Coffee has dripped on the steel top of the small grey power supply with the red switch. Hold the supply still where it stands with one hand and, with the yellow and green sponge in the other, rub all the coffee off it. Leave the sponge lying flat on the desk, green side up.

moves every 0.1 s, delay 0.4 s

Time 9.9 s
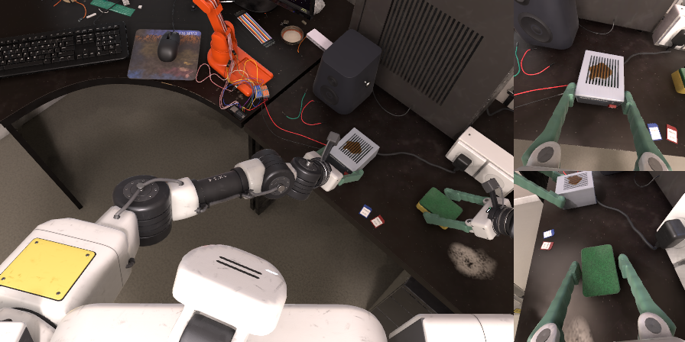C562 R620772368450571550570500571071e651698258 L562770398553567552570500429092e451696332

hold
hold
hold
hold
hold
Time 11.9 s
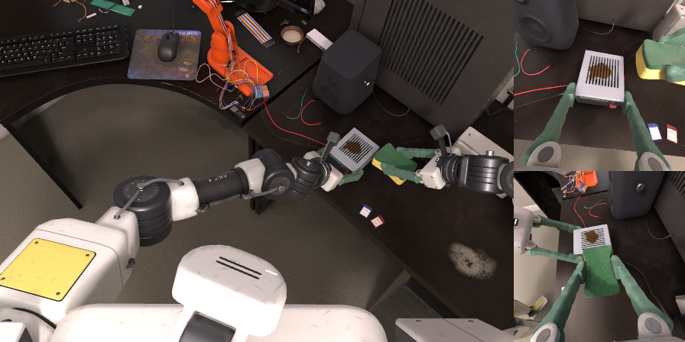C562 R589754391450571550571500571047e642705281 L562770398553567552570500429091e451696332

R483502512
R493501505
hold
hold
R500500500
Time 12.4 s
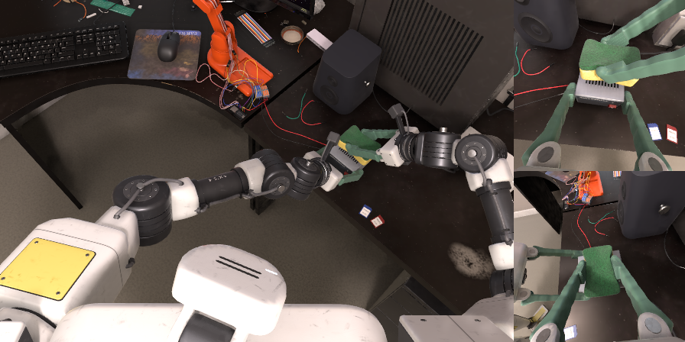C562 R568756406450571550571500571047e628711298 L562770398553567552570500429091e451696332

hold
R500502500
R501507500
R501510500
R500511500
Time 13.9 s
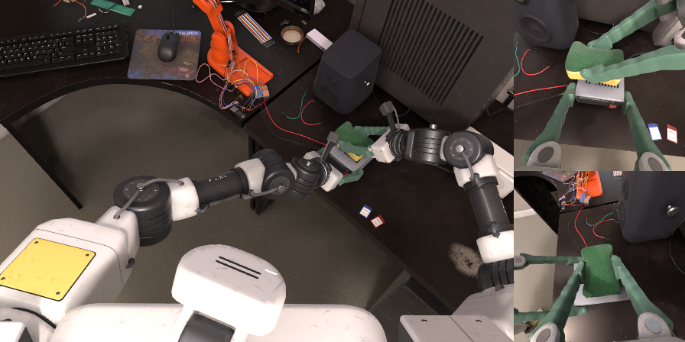C562 R566760410450571550571500571047e624712302 L562770398553567552570500429091e451696332

R481503505
R480502515
R488502519
R499502516
R511502506e498499503
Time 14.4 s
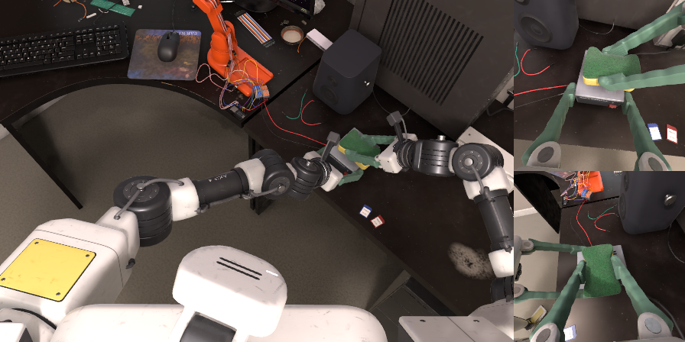C562 R568760404450571550571500570047e628712295 L562770398553567552570500429091e451696332

R519502494
R519502485
R513502479
R502502483
R489502493
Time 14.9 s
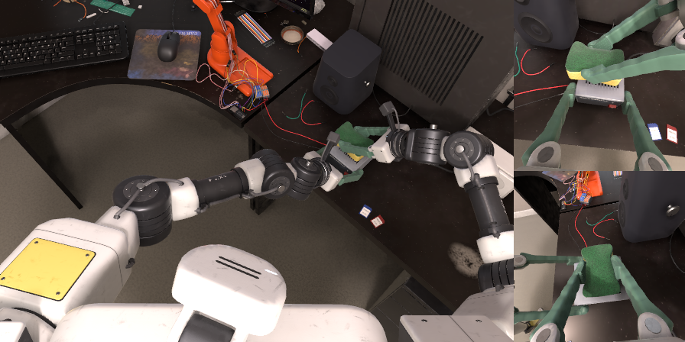C562 R566760410450571550571500571047e624712301 L562770398553567552570500429091e451696332

R482503505
R480502516 L499500500
R488502519
R499502516 L500500500
R510502506
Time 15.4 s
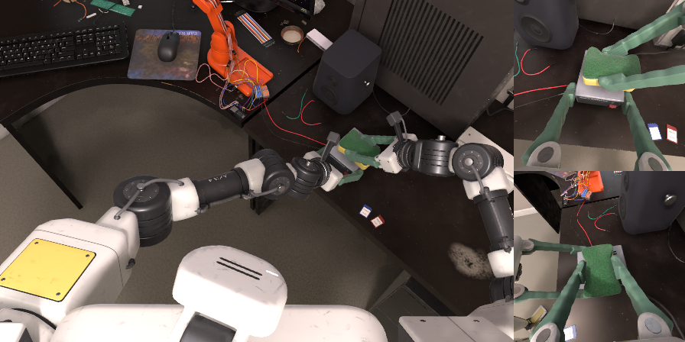C562 R567760404450571550571500570047e628713295 L562770398553567552570500429091e451696332

R519502494
R520502485
R513502479
R501502483
R489503493
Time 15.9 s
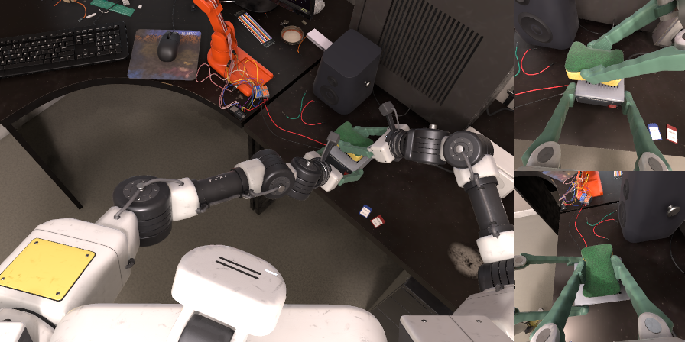C562 R565760410450571550571500571047e624712301 L562770398553567552570500429091e451696332

R482503505e488507508
R480502515
R491502516 L500500500
R508502507
R517500498
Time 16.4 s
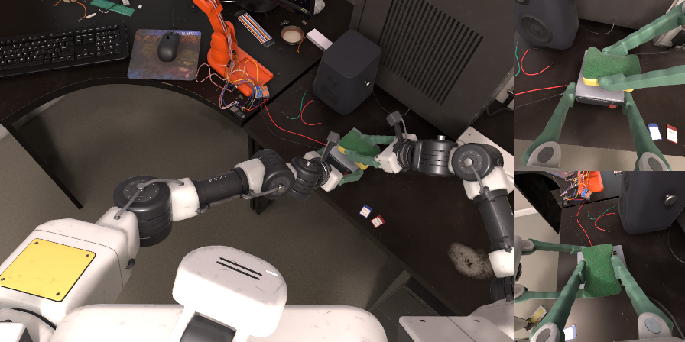C562 R569760404450571551571500570047e628712295 L562770398553567552570500429091e451696332

R515497494
R512492490
R515485485
R523484479 L500500500
R532489474
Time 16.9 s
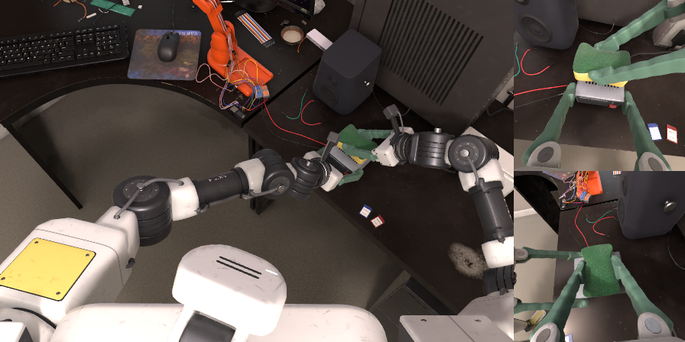C562 R567760408450571550571500571047e625712299 L562770398553567552570500429091e451696332

R534494473
R531496477
R524497482e514494480
R516498488
R508500493
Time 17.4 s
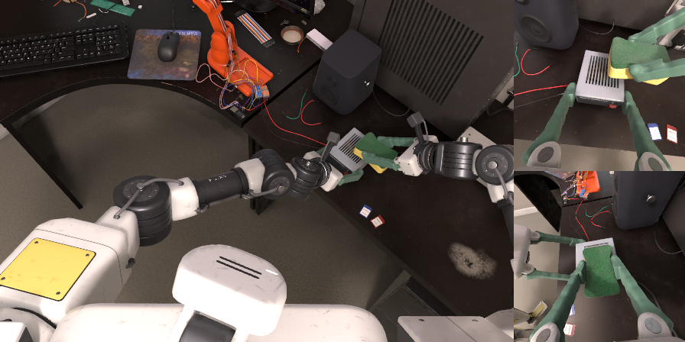C562 R580754397451571550571500570047e635708290 L562770398553567552570500429091e451696332

R504500498
hold
hold
hold
R504501497
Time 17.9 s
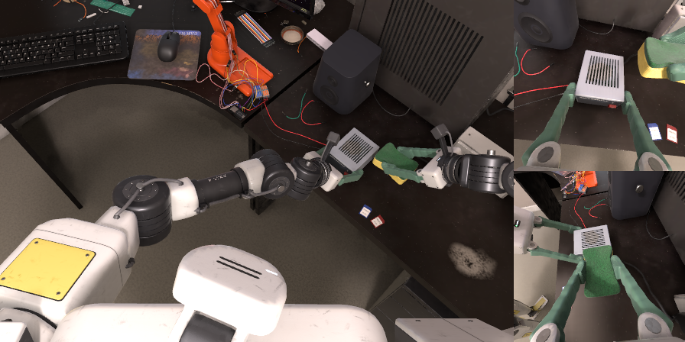C562 R589753390450571550571500570047e642705280 L562770398553567552570500429091e451696332

R509502493
R518505487
R526507481
R532509475
R537509473
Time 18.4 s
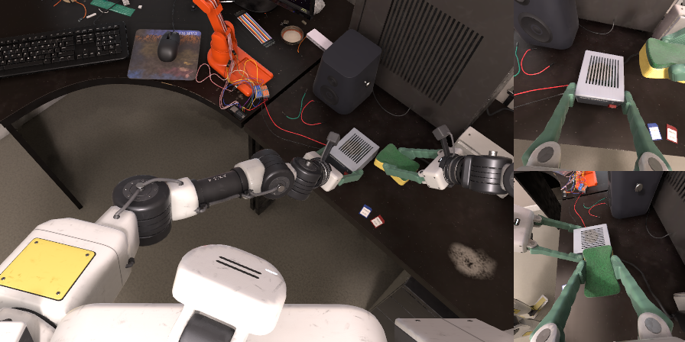C562 R591753390450571550571500570047e642704280 L562770398553567552570500429091e451696332

R539510472500499500500
R538512472e510487473
R532518476
R525525480
R516526488 L500500500500500500500
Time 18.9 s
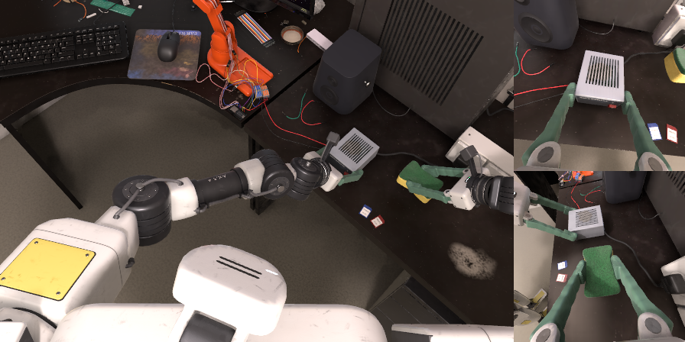C562 R606757378450571550571500571047e649699268 L562770398553567552570500429091e450696332

R508523495
R502518499
R500512500
R500506500
hold
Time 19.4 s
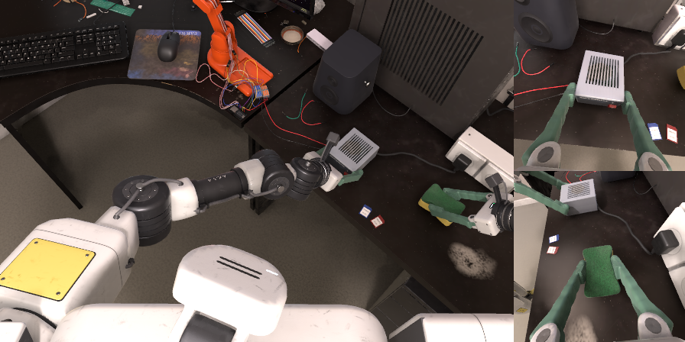C562 R620768368449571550570500571047e652696258 L562770398553567552570500429091e450696332

hold
hold
R500501499500500500540 L500500500500500500533
R500501499500500500540
R500501500500500500540
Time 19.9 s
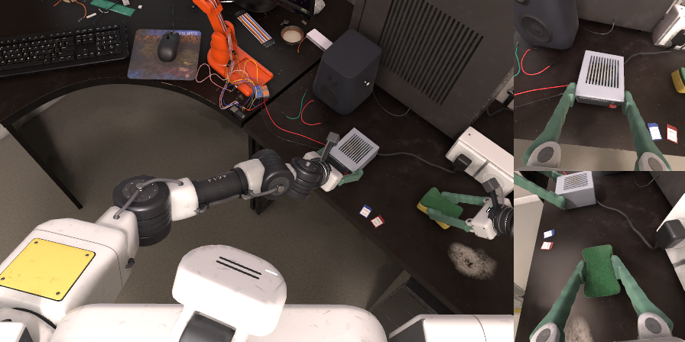C562 R620772368450571550570500571047e651698258 L562770398553567552570500429091e451696332

R500500501500500500535
hold
hold
hold
hold
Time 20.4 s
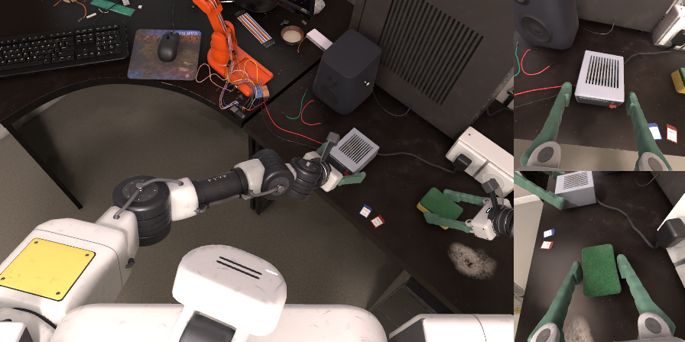C562 R620772368450571550570500571079e651698258 L562770398553567552570500429117e450696332

R501497499 L499497500
R502492498 L498492498
R504483495 L495483496
R507472492 L493472492
R512463488e511477486 L488463488
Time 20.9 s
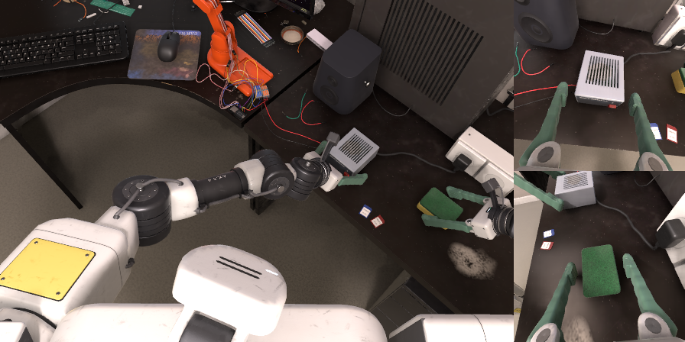C562 R620772368450571550570500571095e651698258 L562770398553567552570500429124e450696332

R517459483e511474482 L483460483
R520462480e509476480 L480462480
R520467479e505483481 L480466480
R517475482 L482475483
R512484488 L488484488
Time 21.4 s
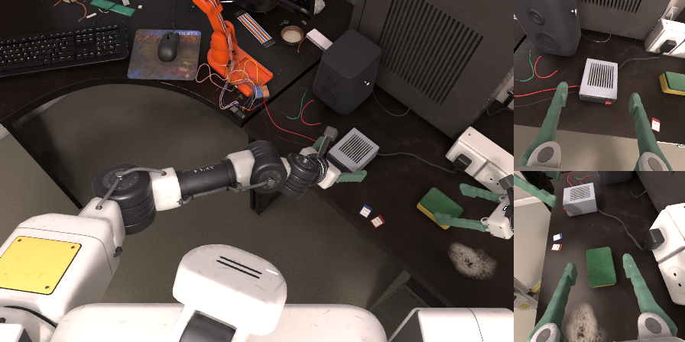C562 R624761364450571550571500571095e655690253 L558758394553567553571500429124e443693336

R507493494 L493493494
hold
R501500500 L500500500
hold
hold
